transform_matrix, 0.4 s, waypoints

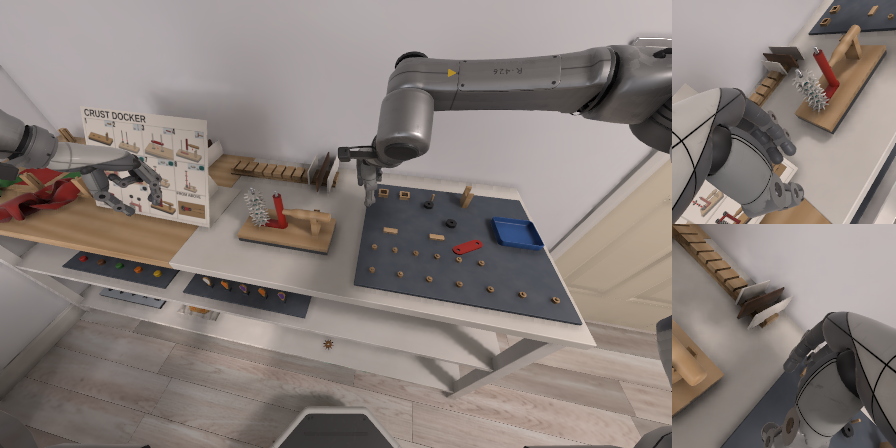R 589 -63 175, 2 4 -100, 100 9 2, 39, tips 13 13 131, 17 89 133, 7 47 80, -11 43 71. L 511 406 204, 0 0 -100, -78 62 0, 30, tips 15 -28 135, 26 -74 136, 7 -74 135, -11 -44 71. Base. Head 0 46. Camera 136 2 531, 70 0 -72, 0 -100 0
right matrix: -0.095 0.995 0.017 0.589 0.995 0.094 0.036 -0.063 0.035 0.020 -0.999 0.175; gripper: 0.039; thumb: 0.013 0.013 0.131; index: 0.017 0.089 0.133; middle: 0.007 0.047 0.080; ring: -0.011 0.043 0.071
left matrix: -0.624 -0.782 0.001 0.511 -0.782 0.624 -0.004 0.406 0.002 -0.004 -1.000 0.204; gripper: 0.030; thumb: 0.015 -0.028 0.135; index: 0.026 -0.074 0.136; middle: 0.007 -0.074 0.135; ring: -0.011 -0.044 0.071
base: 0.000 0.000 0.000
head: 0.002 0.797

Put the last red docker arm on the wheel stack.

right matrix: -0.177 0.984 0.010 0.577 0.984 0.177 0.019 -0.161 0.017 0.013 -1.000 0.164; gripper: 0.036; thumb: 0.014 0.015 0.127; index: 0.016 0.087 0.128; middle: 0.007 0.047 0.081; ring: -0.011 0.044 0.071
left matrix: -0.624 -0.782 0.001 0.511 -0.782 0.624 -0.003 0.407 0.002 -0.003 -1.000 0.204
head: 0.003 0.797
